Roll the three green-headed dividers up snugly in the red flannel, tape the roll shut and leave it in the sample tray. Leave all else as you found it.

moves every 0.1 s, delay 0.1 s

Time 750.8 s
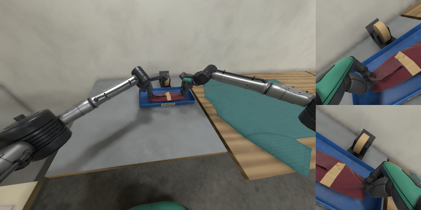C543 R544595385489599504486495599000t515538626i523550625m504545625r490543556l478542551e601534290 L490594377510599505511504401000t516463625i526452625m508452625r490457556l478458551e431553287

hold
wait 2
Ri497490496 L500499499t501477491
Rt501517493i499497498m502499497r500499502l500499501 L500499498t501485494i497504498m498502497r500501502l500501501
Rt500500498i501510501m502511500r500499503l501499503 L501500497t500500498i498491501m500490500r500504504l501501502
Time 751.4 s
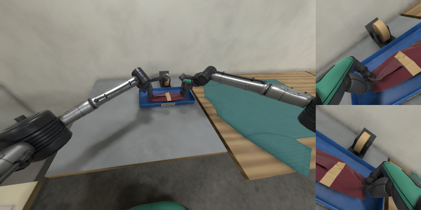C543 R544596385489599504486495599000t516538626i523550625m504546625r490543556l478541551e601534290 L490595377510599505511504401000t516462625i526451625m507452625r490457557l478458551e431553286

Rt500488499i501516501m501519501r500498508l501498507 L501500496t499511499i499483500m499481500r500502508l501502507
R500499499t499484499i500517499m501521501r500499505l500499505 L501499496t499515500i500482500m499481501r500501507l500501505
R500499498t499487500i500511499m501513500 L500499496t499512501i499487500m499489501
Rt499495500m501505500r500500502l500500502 L500499496t500504501i499495500r500500502l500500502
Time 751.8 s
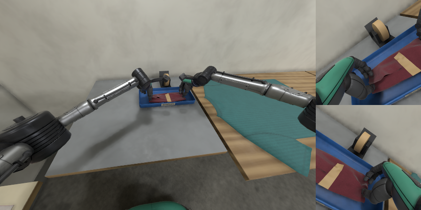C543 R544596385489599504486495599024t515527624i524566626m506567625r490541563l478540557e601534290 L490595376510599505511504401024t515473624i525434625m506433625r490460564l478460557e430554286

R500500499 L500499496
R500499499r500500502 L500499496r500500501
R500499498t500501500r500500502l501500501 L500498496l501500501
R501497498 L500497494
